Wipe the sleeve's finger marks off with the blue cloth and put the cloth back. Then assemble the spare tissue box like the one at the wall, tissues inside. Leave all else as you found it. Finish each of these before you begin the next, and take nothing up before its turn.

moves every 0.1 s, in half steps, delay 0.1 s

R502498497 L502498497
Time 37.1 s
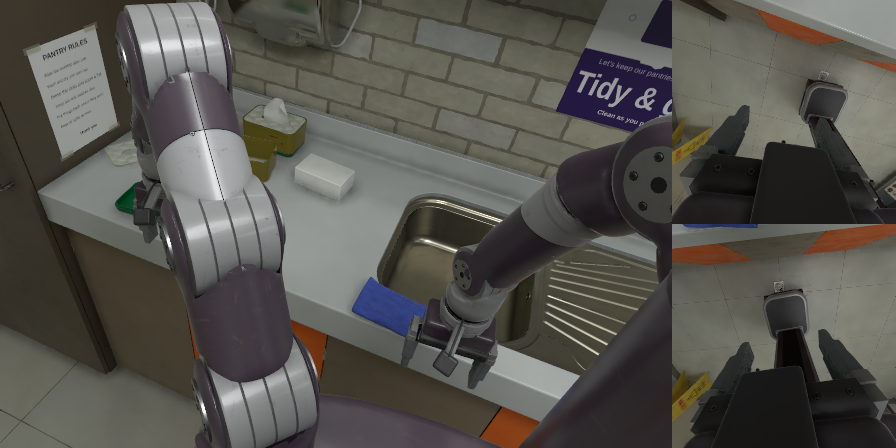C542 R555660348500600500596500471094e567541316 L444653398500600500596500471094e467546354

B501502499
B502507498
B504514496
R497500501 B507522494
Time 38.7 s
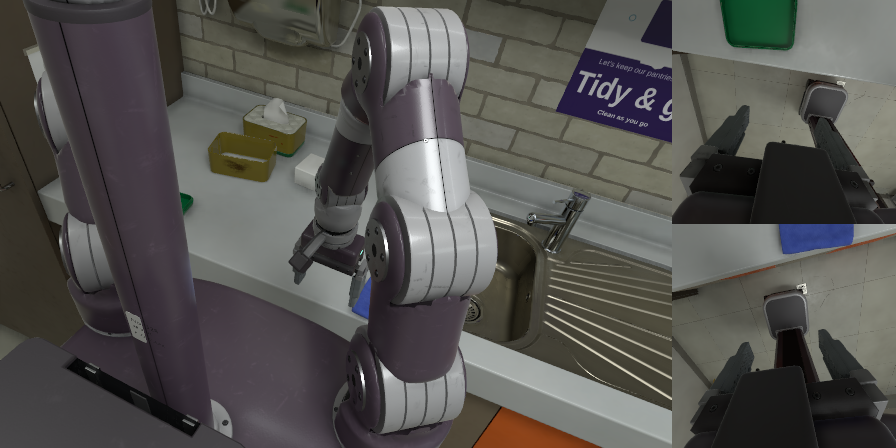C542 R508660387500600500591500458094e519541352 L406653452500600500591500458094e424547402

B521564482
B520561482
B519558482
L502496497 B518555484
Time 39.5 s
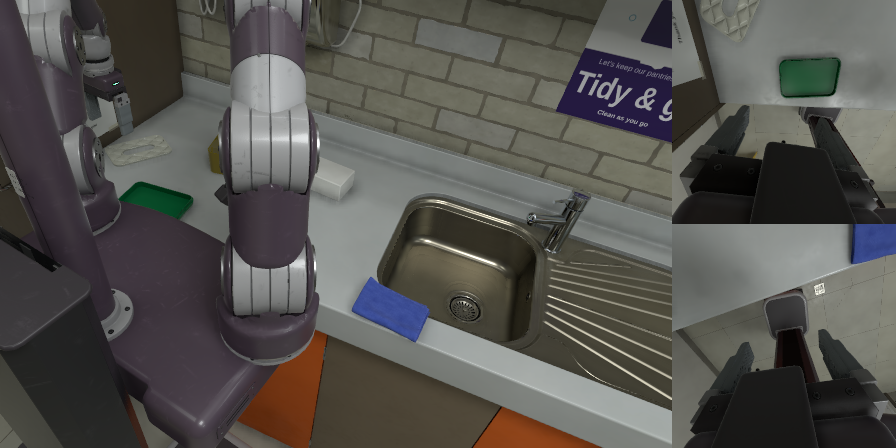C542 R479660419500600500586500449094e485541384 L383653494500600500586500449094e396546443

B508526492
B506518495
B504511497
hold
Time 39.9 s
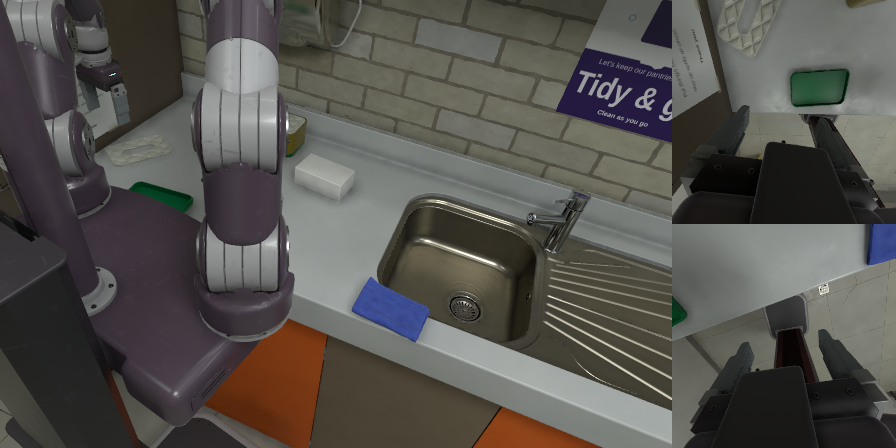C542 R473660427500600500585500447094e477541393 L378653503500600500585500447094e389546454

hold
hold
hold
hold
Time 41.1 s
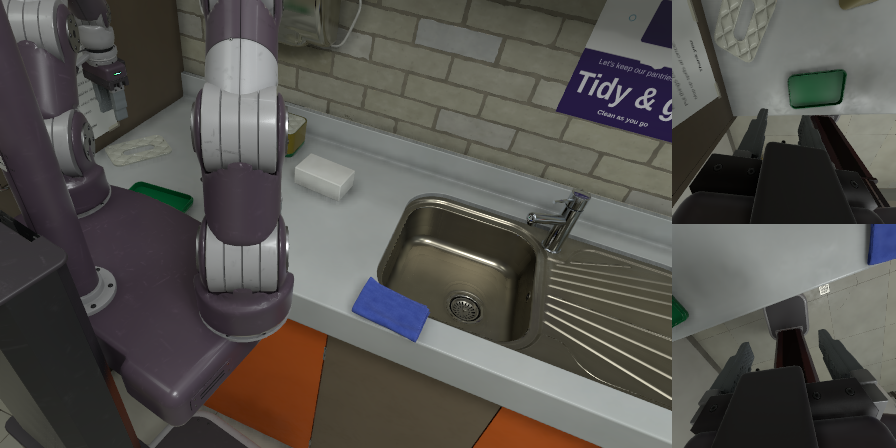C542 R473660426500600500585500447094e476541393 L382653504500600500581500442032e391547455

L585502525500540500500
L592504529503544499500
L593510527503546499500
L591514526501544498500
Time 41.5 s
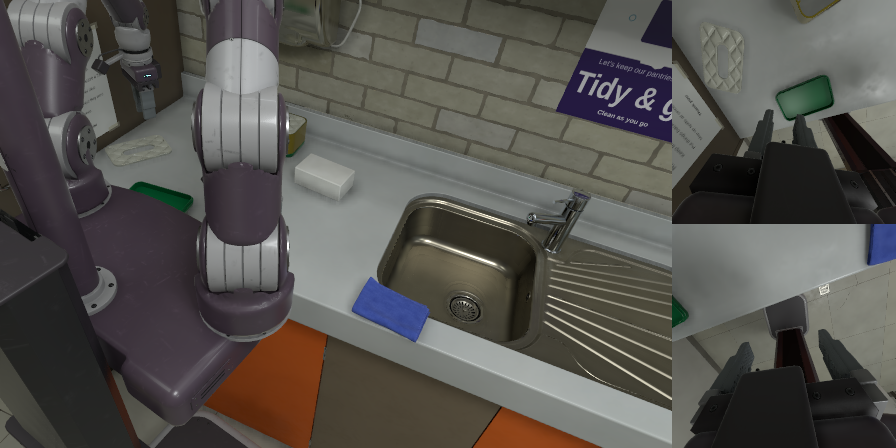C542 R473660426500600500585500447094e476541393 L401654510499600500560500420030e399549459

L591518526501544498500
L589520525501544498500
L588524523501542498500
L587528522501540498500
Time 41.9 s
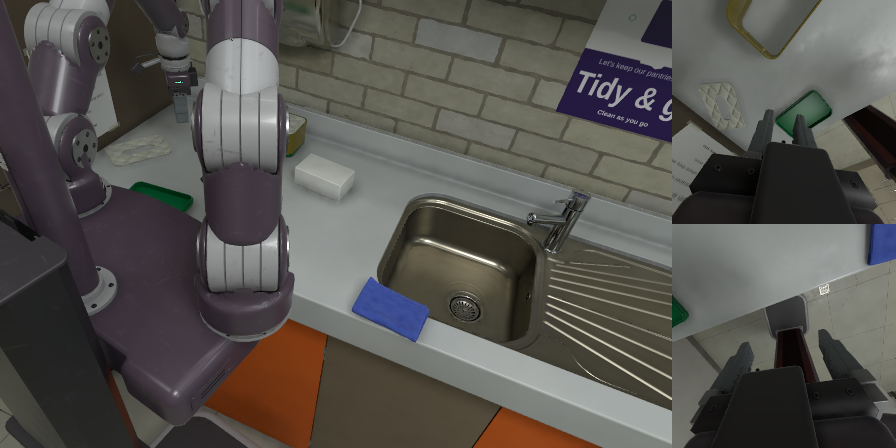C542 R473660426500600500585500447094e476541393 L420658516499600499531500405030e410555464

L585534521501540498500
L584540523503540499500
L578550524503538499500
L570558522501534498500
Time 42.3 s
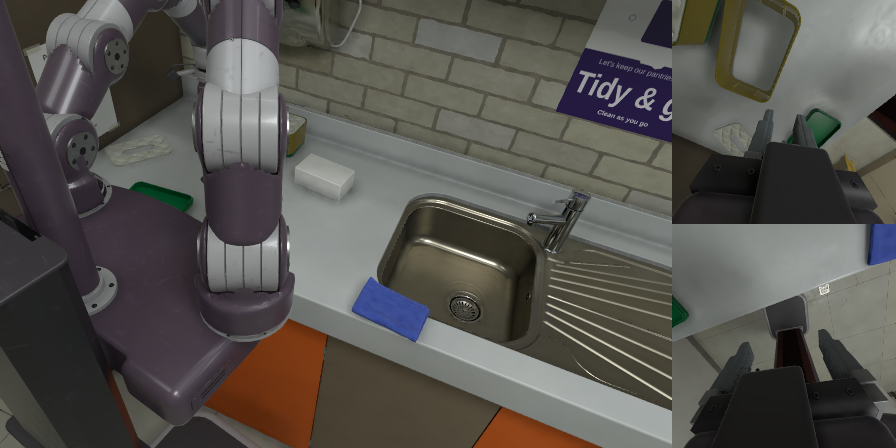C542 R473660426500600500585500447094e476541393 L438667521499600500502500400030e420565469

L556564518501528498500
L541564512503520499500
L525548505503512499500
L512530500501506498500
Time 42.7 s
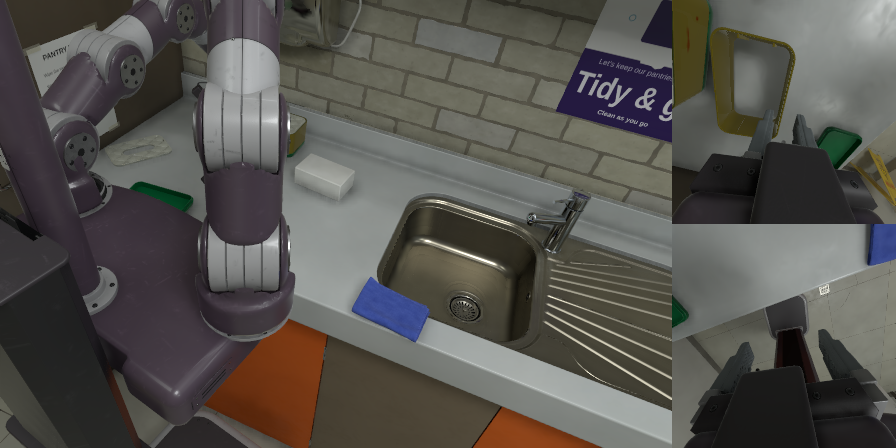C542 R473660427500600500585500447094e476541393 L449680525499600499484499401030e428579474

L503514499
hold
L501498498503500499500
L501498498
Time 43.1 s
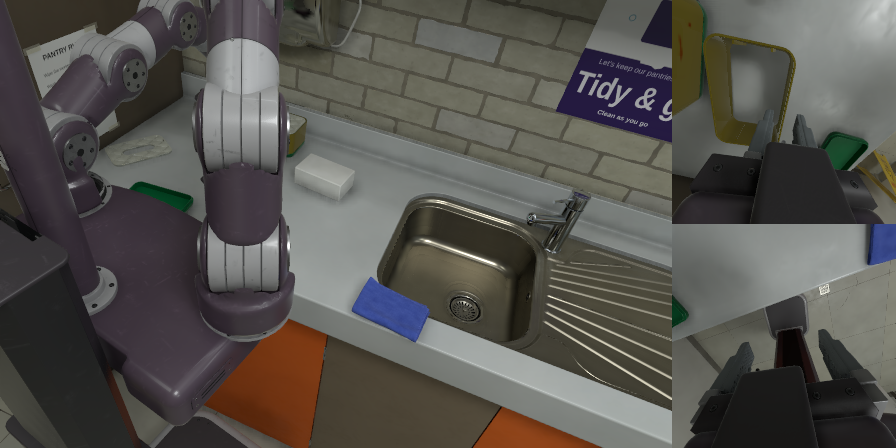C542 R473660426500600500585500447094e476541393 L450683525500600500482500402030e429583475

hold
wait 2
L500496496
L500494496
hold
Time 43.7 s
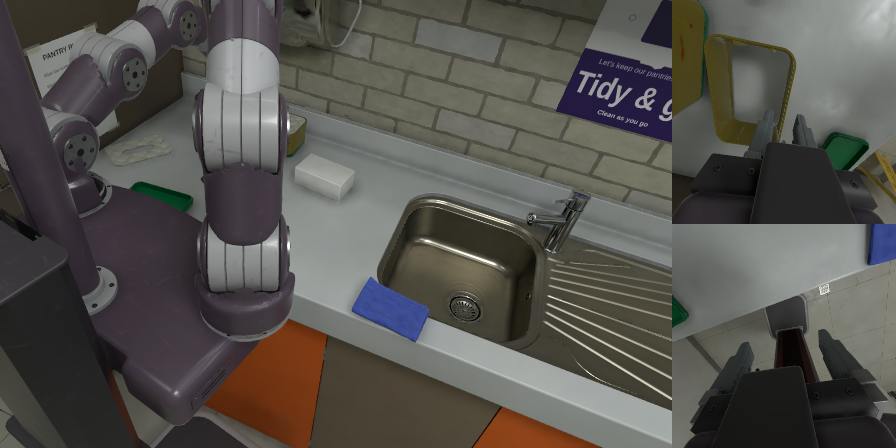C542 R473660426500600500585500447094e476541393 L450683525500600500482500402030e429582475

hold
hold
L499512495
L497528494503500499500
L495542493505500499500
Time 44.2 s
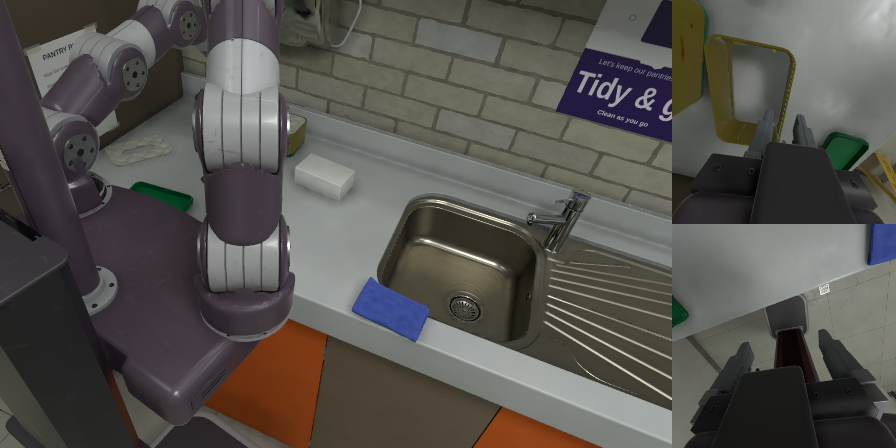C542 R473660426500600500585500447094e476541393 L450684525500600500482500402030e429583475

L497548494
L499542497
L502530501
L501516498
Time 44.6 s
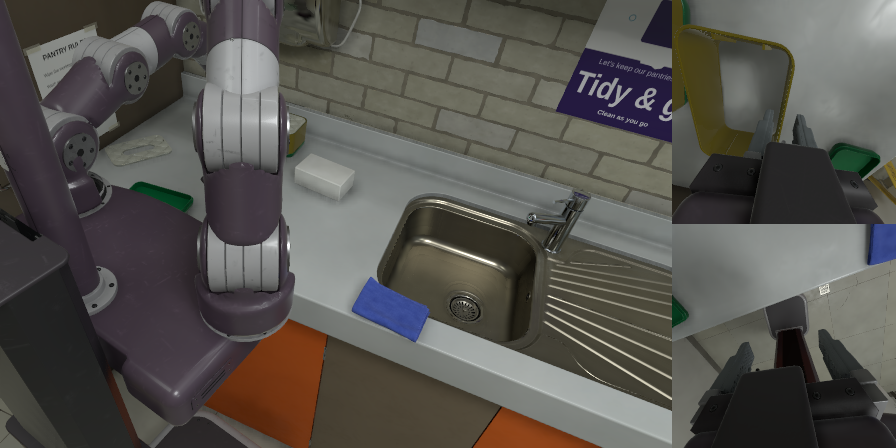C542 R473660426500600500585500447094e476541393 L449694524500600502482502402030e430589476

hold
hold
L501496498500500500470
L501498498
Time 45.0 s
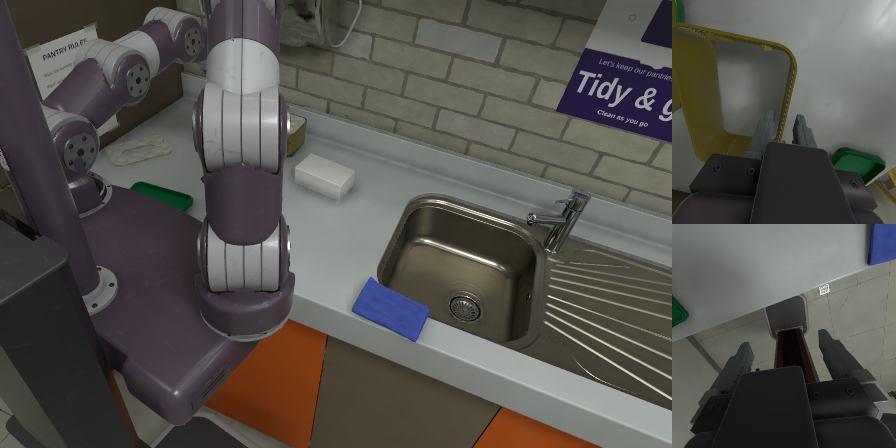C542 R473660426500600500585500447094e476541393 L449696525500600503482503402030e430590477

hold
L502500497
hold
hold
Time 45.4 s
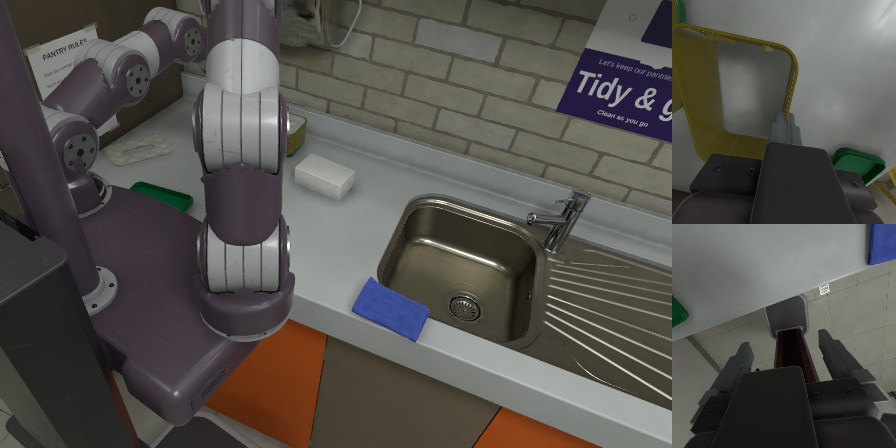C542 R473660426500600500585500447094e476541393 L450696525501600503482503402002e430590477

hold
L504498489500500500500
L511498481500498500500
L518498464500494500500
L525498452500490500500
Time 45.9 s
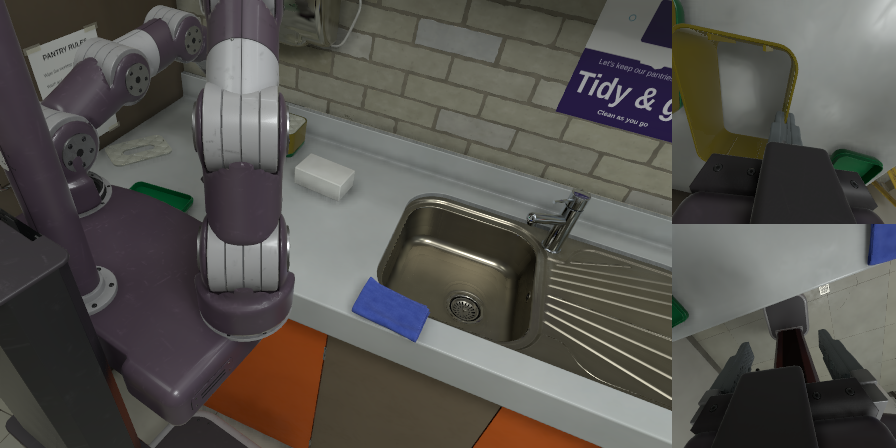C542 R473660427500600500585500447094e476541393 L451696523501600503482503402002e431589476

L532498444498488499500
L535498446498488499500
L536500445500488500500
L535498446500488500500
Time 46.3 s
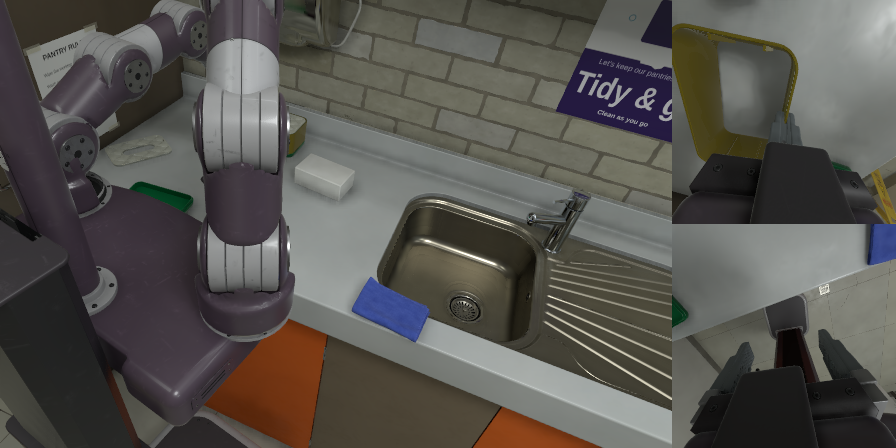C542 R473660426500600500585500447094e476541393 L457696513500600503491503400002e436585472

L533498445497488501500
L533498445498488499500
L534496441498490499500
L535494439500488500500
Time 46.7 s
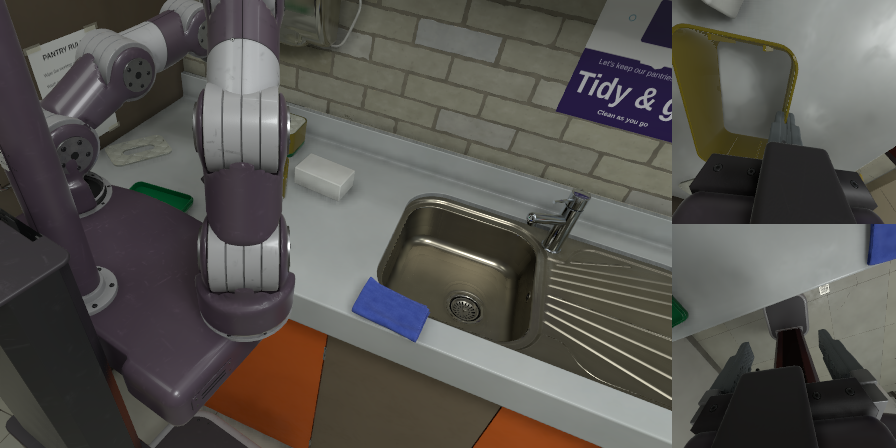C542 R473660426500600500585500447094e476541393 L464696501500600503500503400002e442581466

L536496440500488500500
L538498441498488499500
L534498444498488499500
L529500445500488500500
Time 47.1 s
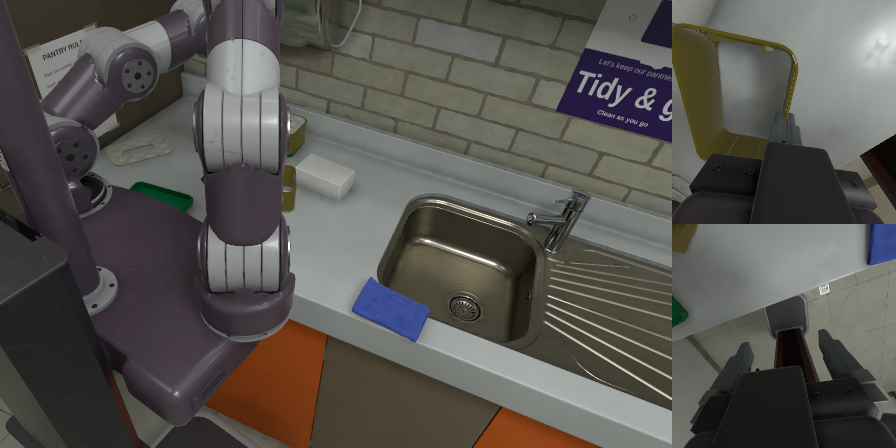C542 R473660426500600500585500447094e476541393 L472696489500600503509503400002e448579459

L521500459500492500500
L512496475500496500500
L504496489
hold
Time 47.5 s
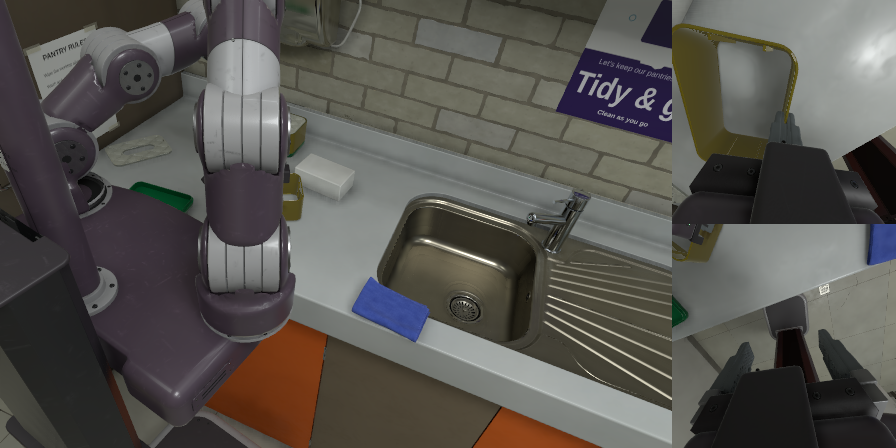C542 R473660426500600500585500447094e476541393 L477696480499600503516503401002e452578454

hold
hold
R513498494500500500486 L499498497500500500518
R531498490
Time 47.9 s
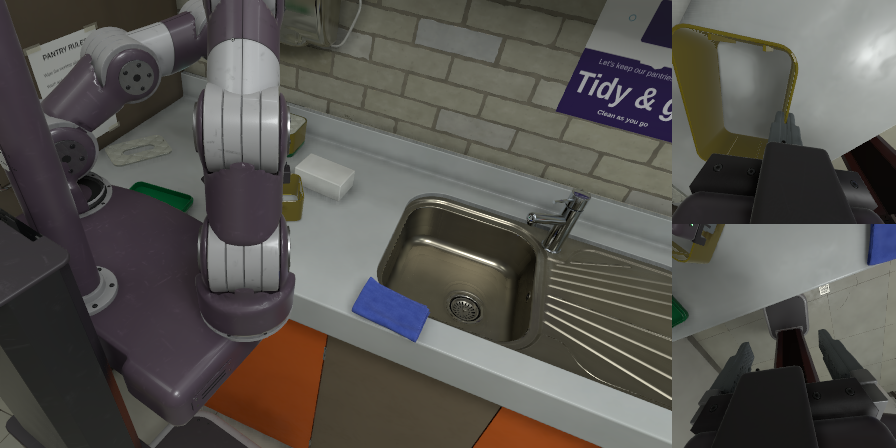C542 R473660426500600500585500447094e476541393 L477696480499600503516503401002e452578454

R560502484500498500500
R582504478 L500496500
R597504475501498498500 L500494500
R602504475501498498500 L501486498
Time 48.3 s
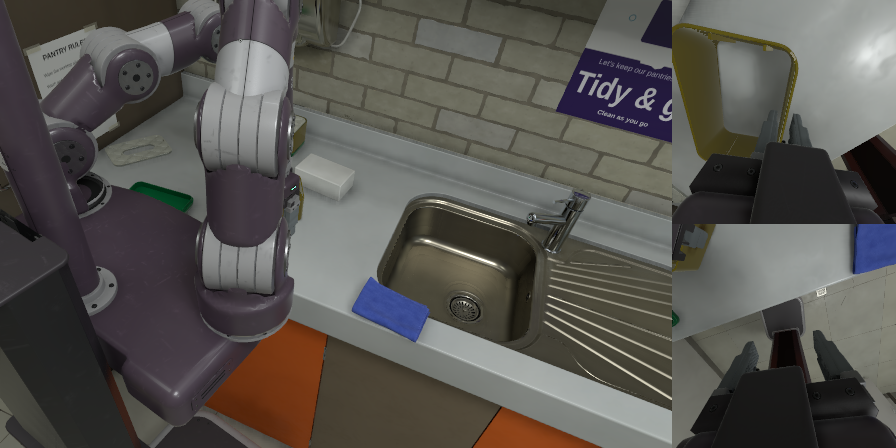C542 R485660423499600500586501448080e483541392 L477696480499600503516503401020e452578454

R602506475 L501468498
R600510474499498497500 L500452500
R599516471 L499446502
R599522471500498496500 L497452501
